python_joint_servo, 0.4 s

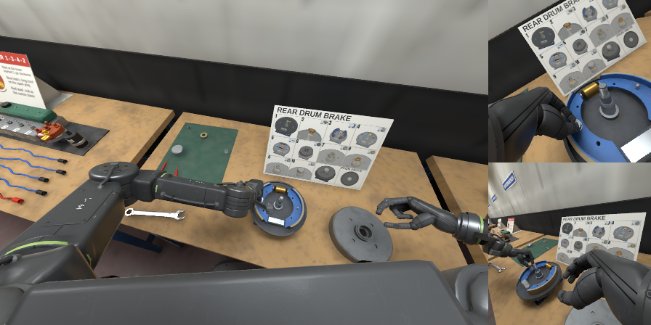R joints 83 131 -112 122 149 -49 -35, 231 -371 221, -5 76 -64, 100 7 0, 19, tips 12 23 104, 20 55 105, 6 55 105, -8 33 56, -18 33 50. L joints 60 21 -101 120 18 -73 97, 359 -76 90, -7 -23 -97, -95 30 0, 0, tips 13 -33 104, 14 -47 105, 5 -36 63, -8 -33 56, -18 -33 50. Torso joints 783. Base. Head -3 54. Camera 122 -5 644, 58 -3 -81, -5 -100 0
right.servo_j([1.440, 2.284, -1.947, 2.136, 2.601, -0.861, -0.613])
right.gripper.move(0.019)
right.move_thumb(0.012, 0.023, 0.104)
right.move_index(0.020, 0.055, 0.105)
right.move_middle(0.006, 0.055, 0.105)
right.move_ring(-0.008, 0.033, 0.056)
right.move_little(-0.018, 0.033, 0.050)
left.servo_j([1.053, 0.370, -1.759, 2.099, 0.307, -1.277, 1.693])
left.gripper.move(0.000)
left.move_thumb(0.013, -0.033, 0.104)
left.move_index(0.014, -0.047, 0.105)
left.move_middle(0.005, -0.036, 0.063)
left.move_ring(-0.008, -0.033, 0.056)
left.move_little(-0.018, -0.033, 0.050)
torso.move(0.783)
base.move(0.000, 0.000, 0.000)
head.move(-0.051, 0.950)

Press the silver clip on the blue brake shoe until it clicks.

right.servo_j([1.439, 2.283, -1.943, 2.137, 2.601, -0.862, -0.610])
right.gripper.move(0.020)
right.move_thumb(0.012, 0.022, 0.104)
right.move_index(0.019, 0.054, 0.105)
right.move_ring(-0.009, 0.034, 0.056)
left.servo_j([1.053, 0.371, -1.755, 2.103, 0.310, -1.283, 1.690])
left.move_thumb(0.012, -0.030, 0.106)
left.move_index(0.014, -0.046, 0.105)
left.move_middle(0.005, -0.036, 0.062)
left.move_ring(-0.008, -0.033, 0.055)
torso.move(0.782)
